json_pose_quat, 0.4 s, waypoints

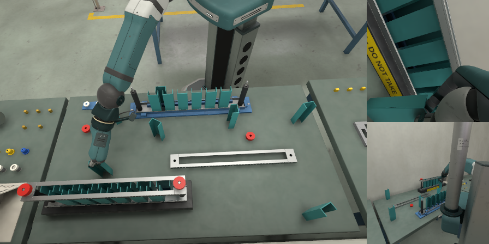R 799 335 114, 46 -22 -86, 54 84 7, 0, tips 15 41 125, 16 54 126, 7 44 70. Base. Camera 676 716 773, -26 -43 -86, -82 57 -4
{"arm": {"position": [0.799, 0.335, 0.114], "rotation": [0.262, 0.281, 0.922, -0.042], "gripper": 0.000, "thumb": [0.015, 0.041, 0.125], "index": [0.016, 0.054, 0.126], "middle": [0.007, 0.044, 0.070]}, "base": [0.000, 0.000, 0.000]}

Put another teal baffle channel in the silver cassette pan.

{"arm": {"position": [0.799, 0.335, 0.126], "rotation": [0.262, 0.281, 0.922, -0.043], "thumb": [0.015, 0.047, 0.123], "index": [0.017, 0.048, 0.124], "middle": [0.007, 0.044, 0.069]}}
